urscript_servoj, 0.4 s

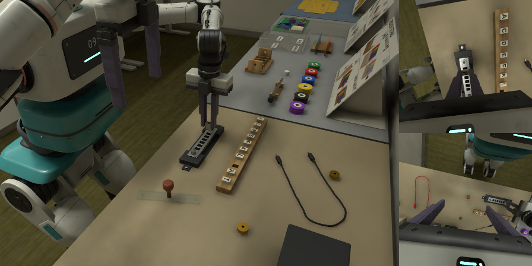R joints 115 34 -70 104 -59 115 -99, 347 -137 329, 0 0 -100, 0 100 0, 128. L joints 88 45 -90 118 88 -90 -21, 389 166 64, 0 0 -100, 100 -6 0, 21. Torso joints 257. Base. Camera 661 -628 613, -29 77 -57, 94 35 0
servoj([2.0085, 0.5956, -1.2280, 1.8238, -1.0221, 2.0059, -1.7232]) # right
rq_move(0) # right
servoj([1.5432, 0.7877, -1.5683, 2.0638, 1.5443, -1.5676, -0.3596]) # left
rq_move(213) # left
set_torso([0.257])
set_base([0.000, 0.000, 0.0000])

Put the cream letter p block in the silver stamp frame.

servoj([1.5229, 0.7885, -1.5810, 2.0654, 1.5208, -1.5527, -0.3585]) # left
rq_move(220) # left
